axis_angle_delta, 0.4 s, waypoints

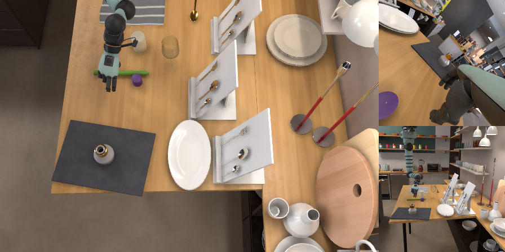R 407 -28 90, 4 -21 -98, 94 -33 11, 58, tips 15 10 124, 24 83 126, 5 83 126, -11 40 66, -27 38 59. Base. Camera 1165 105 1387, -35 9 -93, 24 97 0

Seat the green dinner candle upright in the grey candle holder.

position: -8.3 0.6 -3.3; rotation: -0.52 0.76 0.39 10.2; gripper: 5.9; thumb: 0.0 0.0 0.0; index: 0.0 0.0 0.0; middle: 0.0 0.0 0.0; ring: 0.0 0.0 -0.1; little: 0.0 0.0 0.0
base: 0.0 0.0 0.0
